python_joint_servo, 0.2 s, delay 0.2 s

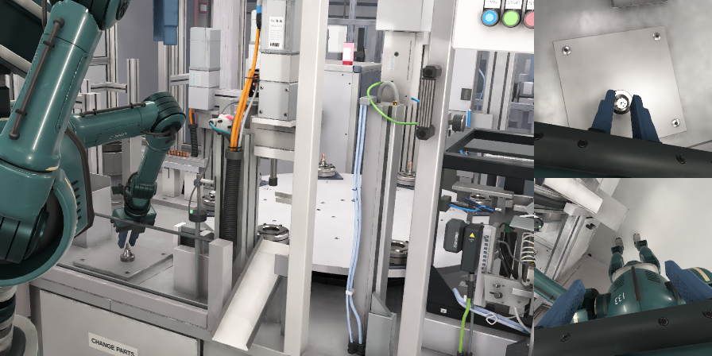R joints 159 2 -104 60 -23 115 -116, 288 12 657, 0 0 -100, 0 -100 0, 110. L joints 101 21 135 91 -120 -14 -155, 272 646 66, -17 44 -88, 93 37 0, 22. Torso joints 508. Camera 139 -1038 696, 29 92 -25, 95 -29 4
right.servo_j([2.772, 0.042, -1.818, 1.043, -0.409, 2.009, -2.018])
right.gripper.move(0.110)
left.servo_j([1.755, 0.370, 2.362, 1.595, -2.098, -0.252, -2.713])
left.gripper.move(0.022)
torso.move(0.508)

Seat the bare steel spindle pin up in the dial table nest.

right.servo_j([2.772, 0.041, -1.818, 1.043, -0.409, 2.010, -2.018])
left.servo_j([1.743, 0.374, 2.369, 1.583, -2.095, -0.250, -2.710])
left.gripper.move(0.000)
